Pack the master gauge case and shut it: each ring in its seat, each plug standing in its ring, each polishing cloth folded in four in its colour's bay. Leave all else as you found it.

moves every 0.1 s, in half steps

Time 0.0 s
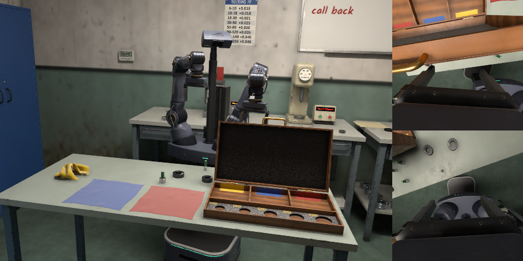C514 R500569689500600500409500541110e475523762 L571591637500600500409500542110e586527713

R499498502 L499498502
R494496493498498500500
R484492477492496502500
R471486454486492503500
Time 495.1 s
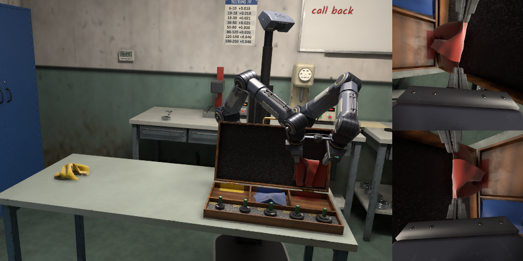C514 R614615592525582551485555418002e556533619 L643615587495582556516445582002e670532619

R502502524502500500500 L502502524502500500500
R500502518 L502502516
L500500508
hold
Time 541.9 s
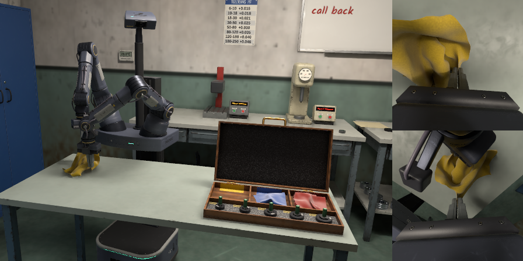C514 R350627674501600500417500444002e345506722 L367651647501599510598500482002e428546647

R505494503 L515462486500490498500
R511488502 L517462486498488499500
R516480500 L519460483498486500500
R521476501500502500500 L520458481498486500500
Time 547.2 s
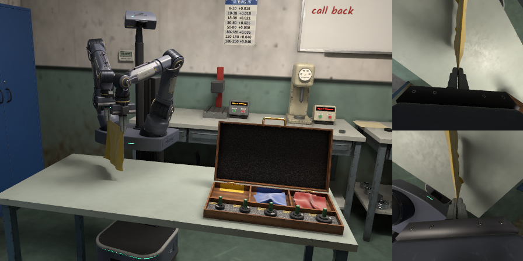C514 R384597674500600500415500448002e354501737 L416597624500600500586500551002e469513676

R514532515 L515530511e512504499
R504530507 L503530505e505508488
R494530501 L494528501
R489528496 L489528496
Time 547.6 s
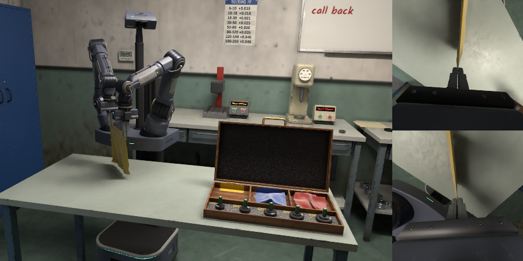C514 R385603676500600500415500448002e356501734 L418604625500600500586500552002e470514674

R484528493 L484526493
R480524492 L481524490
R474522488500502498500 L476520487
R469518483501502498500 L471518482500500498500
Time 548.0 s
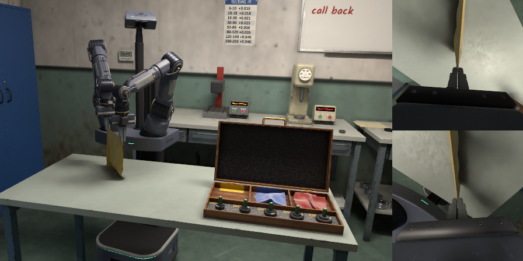C514 R382609673501600500414501448002e356502731 L414609622500600500586500551002e467517669

R467516481501500498500 L467516481501500498500
R467514483 L465516482501500498500
R468516485501500498500 L467516483
R465516484 L467514481500500498500
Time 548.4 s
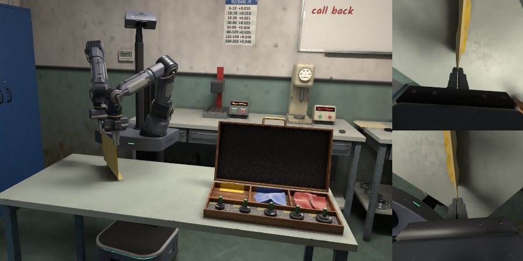C514 R375612669502600501415503448002e354504726 L407613618502600502586498551002e461522662

R465516482501500498500 L467516481
R465516482 L465516482501500498500
R467518483501500498500 L467516483
R467520483 L467516483501500496500
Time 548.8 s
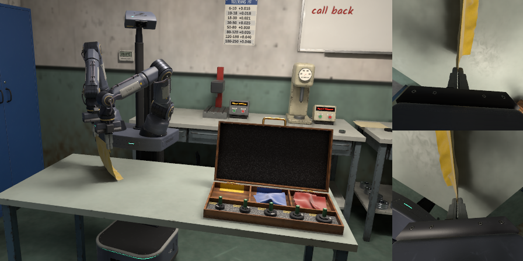C514 R368616665504600502415505448002e352506721 L400616614503600503586496551002e455527657

R470522485501500498500 L470518485
R470524485e496514472 L470522485
R472524484500500498500e496514472 L470524486500500498500
R472524484501500498500 L472524484501500498500
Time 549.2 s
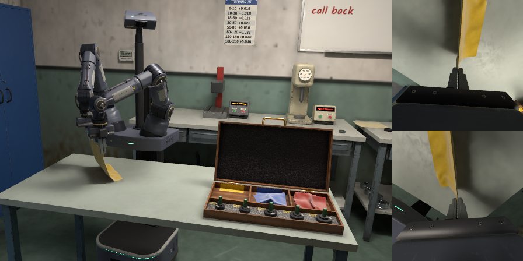C514 R362621661506600503415507448002e350508716 L394621610505600503586494551002e448532652

R472522484 L472526484501500498500
R472524484501500498500 L470526485
R472524484 L470524485500500498500
R470526485501500498500 L472524484501498498500
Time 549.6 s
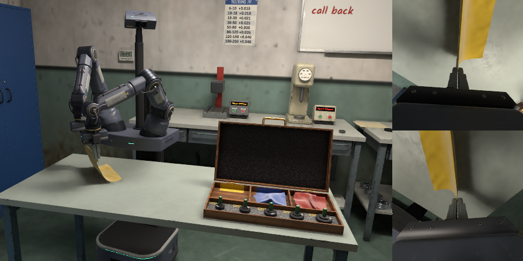C514 R356626657507600505415509448002e348512710 L388626607507600504586492551002e441538649

R470524486501500498500 L474526486501500498500
R471522488 L476526485501500498500
R475524489500500498500 L476526487
R479526491500500498500 L479526489500500498500
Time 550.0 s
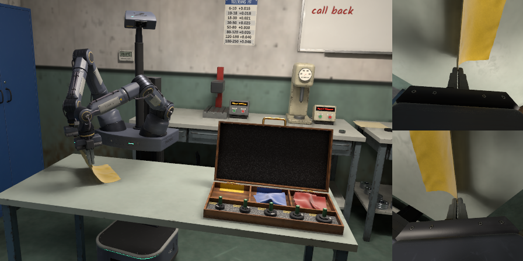C514 R350632654509599505415510448002e344516705 L382632603508599506585490551002e434545646

R479528491501502498500 L481526488500500498500
R479528489 L481528488500500498500
R479530489501500498500 L481528490500500498500
R479528491 L481528490500500498500
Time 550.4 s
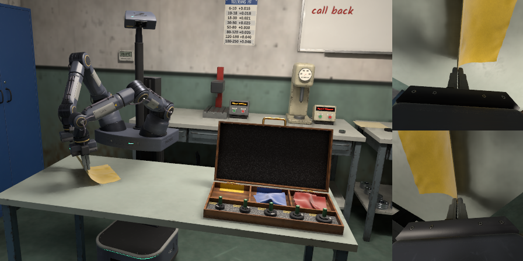C514 R346638651511599506415512449002e341520700 L378638601510599506585488551002e428552644

R481528490500500498500 L479528491501500498500
R482526492500500498500 L480528492
R484522493 L484522493
R488514495 L488514495
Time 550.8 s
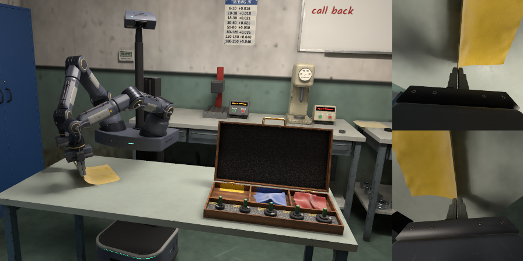C514 R341644649512599507415514449002e338525696 L374644598511599507585487551002e423559644

R496508499500500500500 L493506497
R498502500 L498502500
R500498502
hold
L502498501
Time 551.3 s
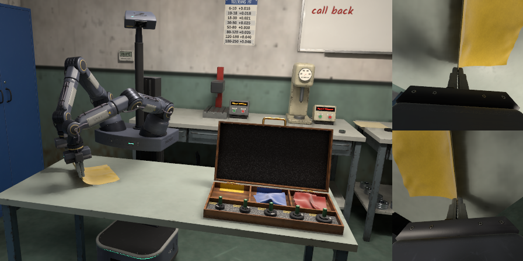C514 R341645649512599507415514449002e337526695 L373645598511599507585487551002e421561644

hold
L502498501
R502498501 L502498500
hold
L502498501
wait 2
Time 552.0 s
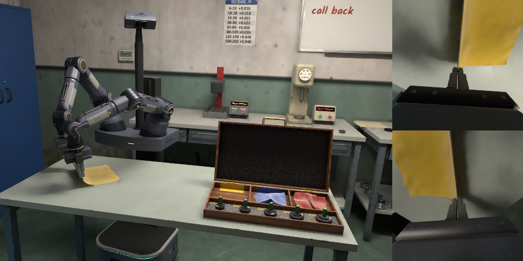C514 R341644649512599507415514449002e338526695 L373645598511599507585487551002e422561644

R505498505501500498500 L508498506501500498500
R512498509 L515496511503500495500
R520496514503498495500 L524494515503498495500
R527494518505498495500 L529494518503498495500
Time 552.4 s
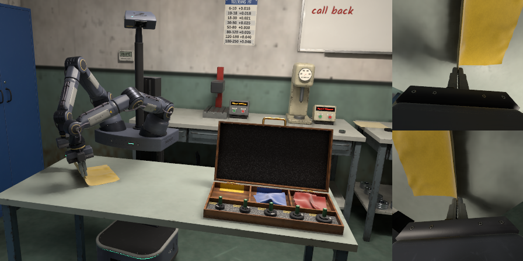C514 R344644650514599508416517448002e337525695 L376644600514599509584484551002e423560644

R529494520504498493500 L534494521503498493500
R529496520504498493500 L534496521504498493500
R529496518504498493500 L534494521504498493500
R529496518505500495500 L534494521504498493500
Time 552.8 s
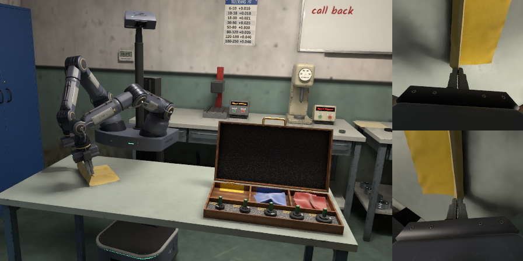C514 R350643654519597512418522448002e337525696 L383644603518598511583478552002e427555644

R529496518503500495500 L532496521504498493500
R527498518503498495500 L531500519
R525504517503498495500 L527504518503500495500
R523510517503500495500 L525508517
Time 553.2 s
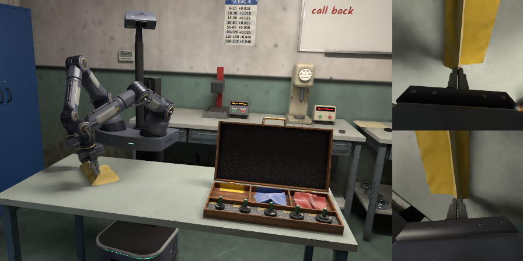C514 R355644657522597514419526448002e338524696 L389644607522597514582474552002e430552644

R523512517 L522512515501500498500
R520512516501500498500 L522514513501500498500
R522512515 L522514515
R520514514501500498500 L520514516501500498500
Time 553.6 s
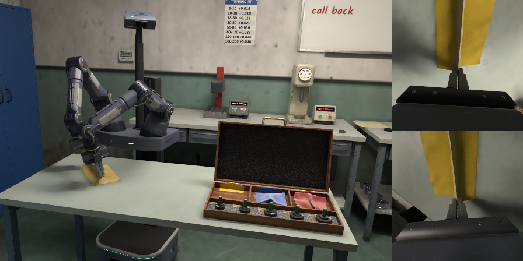C514 R360647660524596515419528448002e339525695 L393647610523596515581472552002e433552643

R520514514501500498500 L520512514501500498500
R520514514501500498500e510508489 L520512514501500498500
R522512515501500498500 L520512514501500498500
R521510518501500498500 L520512514
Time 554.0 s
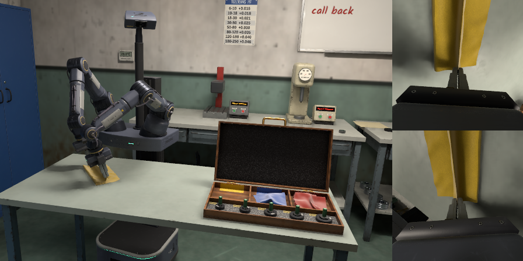C514 R364650663525595516420530449002e341527693 L397650613525596516581470551002e434551643

R516510515 L515510513501500498500e511506495
R511508512500500498500 L512506509
hold
R503500503
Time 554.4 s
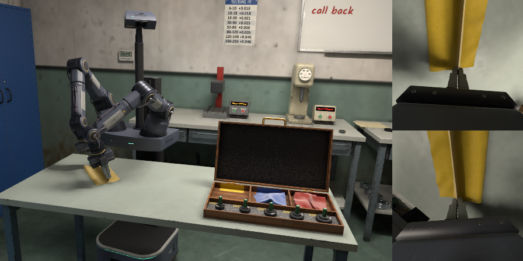C514 R366651664526595516420531449002e341527693 L399652614526595517580469551002e436551643

L500498502
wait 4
R501502504 L502502501498500500500
R501504504499500502500 L503504503
R503508505497500505500 L505508503497500503500
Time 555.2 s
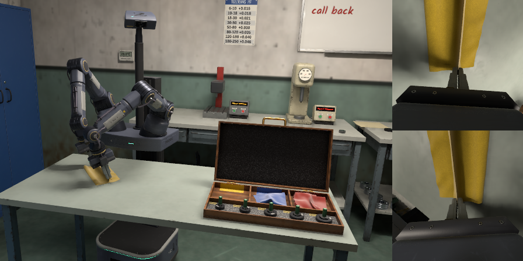C514 R366652664526595516420530449002e341527693 L400652614525595516580470551002e437551643

R505512505497502507500 L505510503497500505500
R505514505496502507500 L505512503494502510500
R505512505493500512500 L502512501493502512500
R503510503490500517500 L500510502490500517500
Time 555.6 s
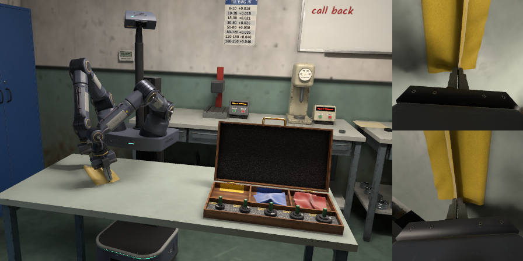C514 R367655665520597513418524448002e346527692 L400655614520597513582477551002e440550643

R502510501487500522500 L500508502487500522500
R500508502485500524500 L501506504485500524500
R500508502487500522500 L500506502487500522500
R499506502489500515500 L500506502491500514500
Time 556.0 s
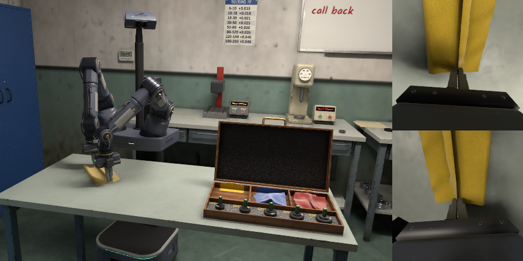C514 R367656665507600504416508447002e360525693 L400657615506600504584492553002e447546644

R498508500494500510500 L500508500494500510500
R499506502497500505500 L500506500495500505500
R499504502499500502514 L500506502497500503514
R499502502499500502506 L500506502498500500506
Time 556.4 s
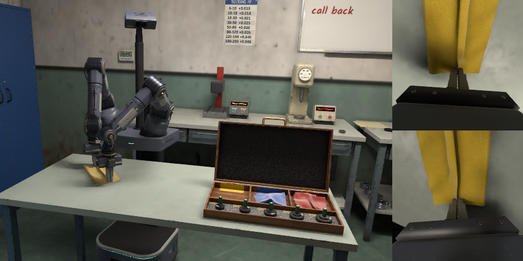C514 R367658665501600500415500447002e364526693 L400658614499600500585501553002e449545644

R499502502500500502509 L502506501500500500509
R501502504
R503502505500500500507 L505506505
R505502505 L506506507500500498506
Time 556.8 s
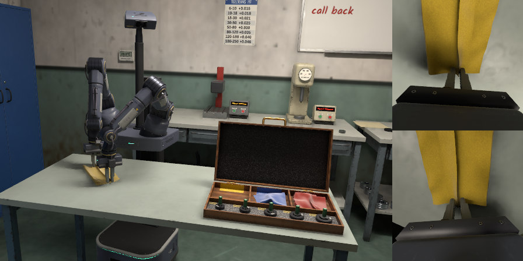C514 R367658665500600500415500447016e366525693 L400658614499600500585501553011e449545644

R505502505500500500505 L508506508500500498510
R506502507 L508506508
R506502507502500500506 L508504508502500500506
R508502506 L508504508
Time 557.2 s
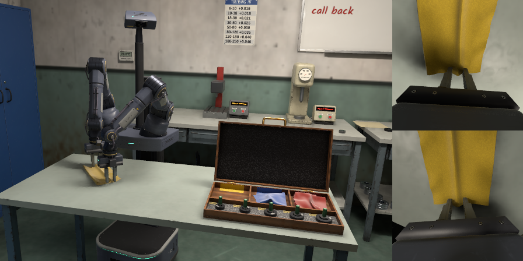C514 R368658666500600500415500447026e366525693 L401658615499600500585501553025e450545644

R508502506500500500505 L508504506500500500506
R506502507 L508504506
R506502507500500500505 L508504506500500498506
R506502507 L508504506
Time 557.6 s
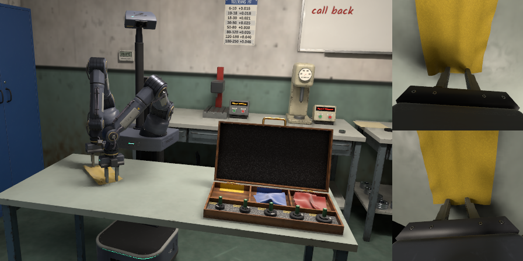C514 R369658666500600499415499447035e367525693 L402658616499600500585501553036e451544645

R506502507502500500506 L508504508501500498505
R506502507 L508504508
R505502505 L506504509500500500500
R505502505 L508504506
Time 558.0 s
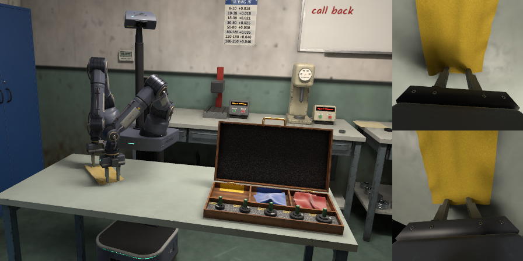C514 R370658667500600500415500447041e368525694 L403658616499600500585501553041e451543645

R506502507 L508504506
R505502505
L503504505
hold
hold
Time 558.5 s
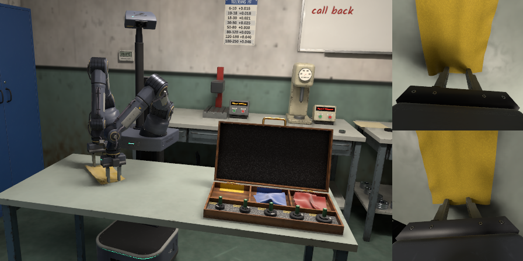C514 R371658667500600500415500447040e369525694 L404658617499600500585501553041e452543645

hold
R501498504 L501502504
R501496504 L501498504
R500490502 L501492504
R502484501498500499497 L501486506500500500497
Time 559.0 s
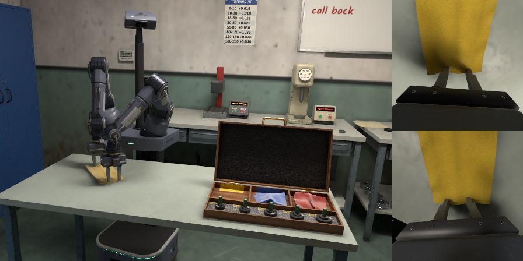C514 R371657667500600500415500447041e369525694 L405657617500600500585500553041e452543645

R507482503 L504482507
R513482503500500500494 L505482513500500500494
R520484506500500500504 L510484518
R525484509500500500490 L514484523500502500495
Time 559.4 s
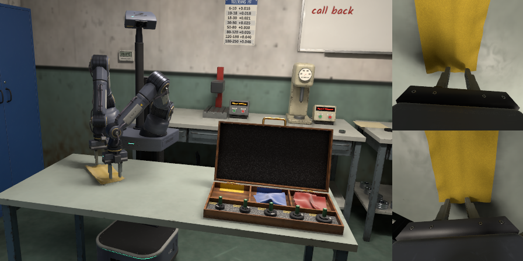C514 R374653668500600500415500447031e370522697 L406654620499600500585501553030e454540647

R529484510500500500495 L517482527
R529482508500500500497 L517482527
R524486507 L514486523
R518490506 L510490518
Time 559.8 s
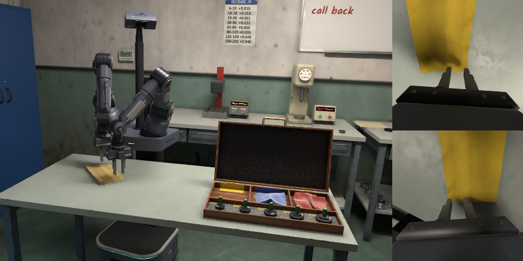C514 R380650669500600500415500447028e373520701 L409651624499600500585501553030e456535650

R509494504
L501498506500500500503
hold
L499498502
